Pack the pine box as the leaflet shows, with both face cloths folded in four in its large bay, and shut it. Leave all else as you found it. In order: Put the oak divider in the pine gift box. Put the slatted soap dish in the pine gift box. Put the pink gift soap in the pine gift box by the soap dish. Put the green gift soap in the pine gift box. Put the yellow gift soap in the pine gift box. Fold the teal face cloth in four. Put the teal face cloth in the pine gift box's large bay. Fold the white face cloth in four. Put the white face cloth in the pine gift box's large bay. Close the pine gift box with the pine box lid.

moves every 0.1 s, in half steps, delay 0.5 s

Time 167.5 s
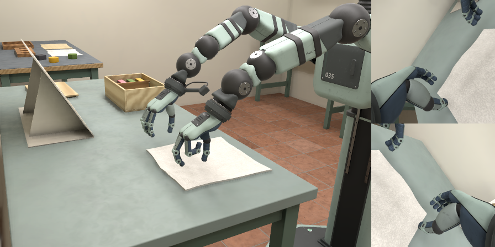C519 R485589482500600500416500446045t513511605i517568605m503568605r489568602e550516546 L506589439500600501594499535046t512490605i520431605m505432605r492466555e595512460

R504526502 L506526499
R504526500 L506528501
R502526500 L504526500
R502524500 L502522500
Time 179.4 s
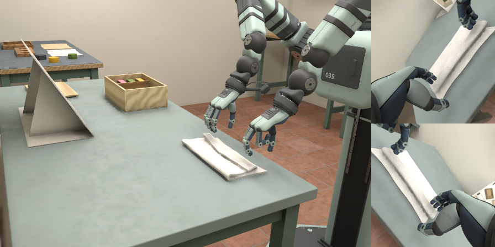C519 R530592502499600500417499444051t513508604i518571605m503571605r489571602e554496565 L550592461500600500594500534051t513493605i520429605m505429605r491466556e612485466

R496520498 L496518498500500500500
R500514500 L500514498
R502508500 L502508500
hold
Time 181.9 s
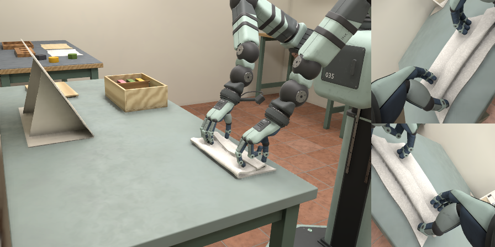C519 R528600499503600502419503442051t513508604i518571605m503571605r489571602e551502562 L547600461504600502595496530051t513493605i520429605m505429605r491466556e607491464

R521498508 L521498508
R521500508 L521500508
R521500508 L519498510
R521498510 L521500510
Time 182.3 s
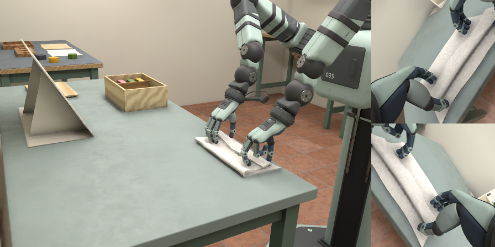C519 R532600501503600502419503442051t513508604i518571605m503571605r489571602e551501563 L551600463504600502595496530051t513493605i520429605m505429605r491466556e608490465

R521498510 L521498510
R519498508 L521498510
R519496508 L519496508
R519494508 L517494509
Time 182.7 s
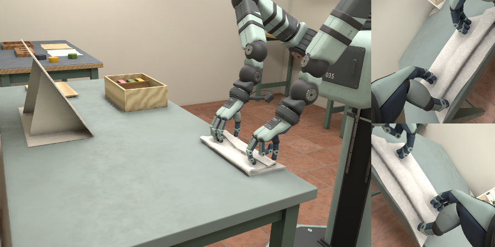C519 R536600503503600502419503442051t513508604i518571605m503571605r489571602e552500563 L555600465504600502595496530051t513493605i520429605m505429605r491466556e609488466

R517490507 L515488507
R512486505 L512486505
R510484505 L510486505
R508486505 L508488505
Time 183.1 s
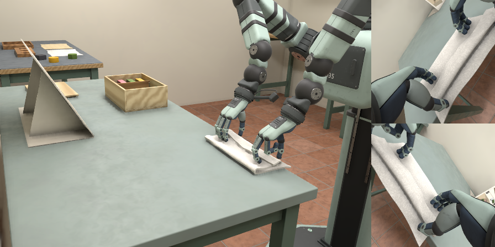C519 R540600505503600502419503442051t513508604i518571605m503571605r489571602e553499563 L559600467504600502595496530051t513493605i520429605m505429605r491466556e610487467

R506490503 L506490503
L504492502
R502496500
hold
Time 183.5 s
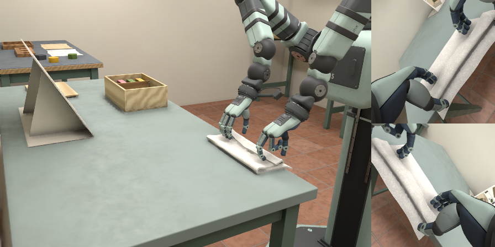C519 R542599506503600502419503442051t513508604i518571605m503571605r489571602e554497563 L562598468504600502595496530051t513493605i520429605m505429605r491466556e612485469

hold
hold
hold
hold
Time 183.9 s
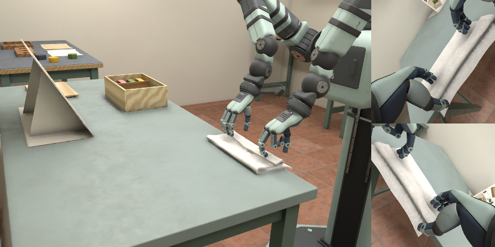C519 R544597507503600502419503442051t513508604i518571605m503571605r489571602e555495564 L563596469504600501595496530051t513493605i520429605m505429605r491466556e614483469

hold
R502498500
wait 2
R502498498t500505500i500496500m500497500r500497500 L500498500t500498499i500504500m500503500
R500496498t500508500i500492500m500493500r500493500 L498496500t500495499i500507500m500507500
R498494496500498500500t500511500i500489500m500490500r500490500 L496494500500502498500t500492500i500510500m500510500
R496492496502498498500t500512500i500489500m500489500r500489500 L492492501t500490500i500511500m500511500
R493492493502498496500t500510500i500490500m500489500r500489500 L488492499502502496500t500489500i500510500m500511500
R489492491504498496500t500503500i500498500m500499500r500495500 L486492497502502496500t500490500i500505500m500505500
R487496489504498496500t500498500m500499500r500499500 L481496494501502494500t500497500i500504500m500504500
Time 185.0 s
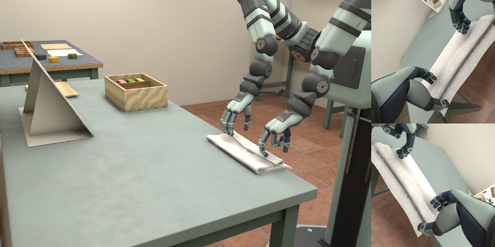C519 R544596507503600502419503442049t513508604i518570605m503570605r489571602e555495564 L563596469504600502595496530050t513492605i520430605m505430605r491466556e614483469

R485500487504498496500t500500501i500498500m500497500r500498500 L479500494501502494500t500497500i500502500
R485502487503498494500t500499500i500500501m500499500r500498500 L479502494503502494500t500498499m500502499
R485504487505498494500t501510498i500495499m500498499e490516497 L481502494503502494500t500491498i499505499m500505498r500500498
R487506489506498495500t500502500i500499500m500499500 L483506493501502494500t499499500i499500500m500501500r501500500
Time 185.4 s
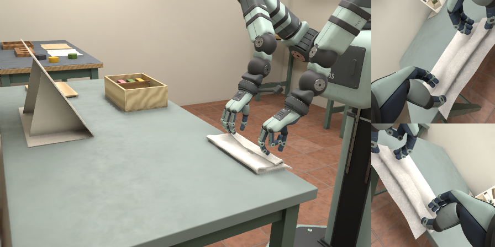C519 R542595506504600503420505441023t513521604i518557605m503558605r489558602e555494565 L561595469506600502595494529027t513482605i520443605m505442605r491466556e614483469

R489512493504498496500t500503500i500497500m500499500 L486510495501502494500t500497500i500502500m500502500r500500499
R494516497t500508498i500494499m500497499 L490514497t500503501i501498500m500498501r500500501
R498516498502500498500t499500500i500499500m500499500 L496516498500500498500
R500514500 L500514500500500498500i500498500
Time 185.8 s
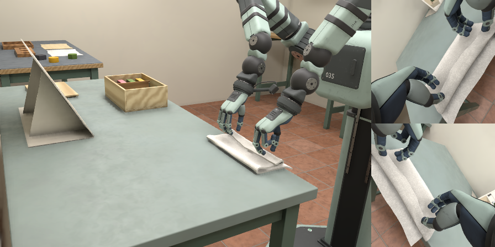C519 R539595503508600506421510440022t513521605i518556605m503555605r489555602e555495564 L557595467510599503595489528018t513476604i520446605m505446605r491466556e613484467

R500510500i500503501 L502512500
R502508500 L502508500
R502506500t500499500 L502504500
L502502500
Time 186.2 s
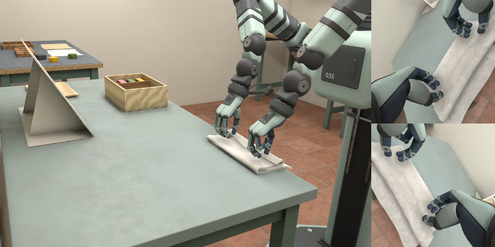C519 R537597501511599509422514439013t513527604i518552605m503554605r489554602e553499563 L553597466515599505595485526012t513473604i520448605m505448605r492466555e611487466

R502500502
Ri500501500
Lm500499500
Rt500498501i500503500m500503501r500502500 L502500502t499502500i500498500m500497500
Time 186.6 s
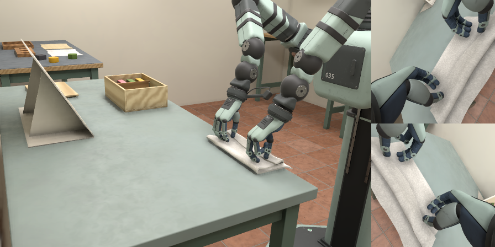C519 R536600501512599509422515439015t512526604i518553605m503554605r489554602e552500562 L553599466516599505595484526016t513475604i520447605m505447605r492466556e609489466

R506500503t500494500i500507499m500507500r500505500 L504500502500500502500t499507500i500493500m500493500
R508500505498500502500t500491500i500512499m500512500r500509500 L508500503498500504500t499511500i500489500m500488500
R508500505496500504500t500486500i500516500m500515500r500510500 L510500503499500506500t500515500i500485500m500484500
R509500507495500506500t500484499i500518499m500517499r500511500 L512500503499500506500t500518499i500482500m499482500
R511500507495500506500t500486500i500518499m500518499r500511500 L512500503499500506500t500519498i500481499m499481499
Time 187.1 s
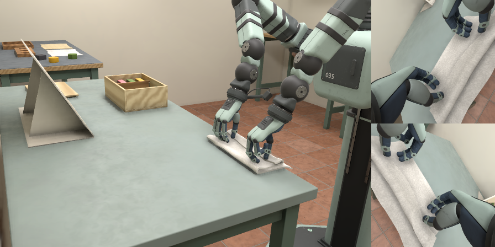C519 R536600501512599509422515439015t512525604i518553605m503553605r489554602e552500562 L553600466515599505595484526016t513475604i520447605m505447605r492466556e609489466

R511500507496500504500t500489500i499518498m501519498r500511500 L512500503499500506500t500519498i500481498m499482499
R509500507498500504500t500491501i499517498m501518498r500511500 L512500503499500506500t500510500i500482497m500483498
R511500507496500504500t500491500i500516497m501517497r500511500 L512500503498500504500i500484497m500484498
R511500507 L512500505498500504500t500500501
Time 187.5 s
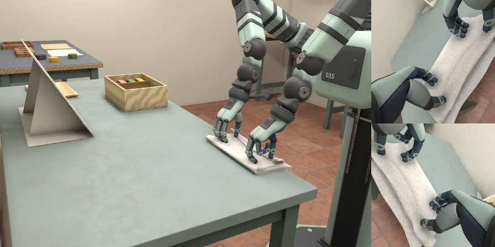C519 R538600502510599508422512439039t512514604i518566605m503566605r489564602e552500562 L555600467512599504596487526040t512487604i520435605m505434605r492466556e609489466

R511500507496500502500i501502500m500505500r500505499 L512500505498500504500t500499501i500500501m500495499
R511500507498500504500i500491503m500500501r500501500 L512500503498500504500i500510504m500501501
R510500505498500504500i500489504m499494503 L510500503i500511503m501508502
R508498503i500491503m499490503r500499500 L508500503500500504500i500508502m501511503
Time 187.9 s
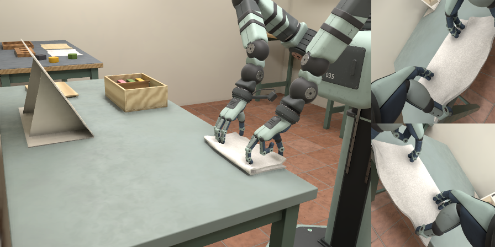C519 R539601504506600505421508439076t512500605i517589603m504588603r489578603e552500563 L557600467508600503596492527081t512506603i520411603m505412603r492466556e610488466

R506498503498500502500i500494502m499490502 L508500503i500505501
Rm500492501 Li501503500m500506501
Rm500494501 Lm500505501
hold
